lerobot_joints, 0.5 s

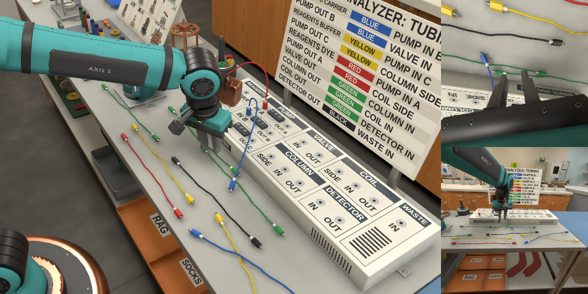R joints 26 -4 111 8 66 -48, 583 -223 99, 16 5 -98, -33 94 0, 25. Camera 105 -848 769, 48 59 -65, 78 -63 0
{"j1.pos": 25.8, "j2.pos": -4.5, "j3.pos": 111.3, "j4.pos": 7.6, "j5.pos": 66.0, "j6.pos": -48.0, "grip.pos": 23}

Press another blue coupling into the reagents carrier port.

{"j1.pos": 30.6, "j2.pos": 1.1, "j3.pos": 107.8, "j4.pos": 6.0, "j5.pos": 68.0, "j6.pos": -64.2, "grip.pos": 23}
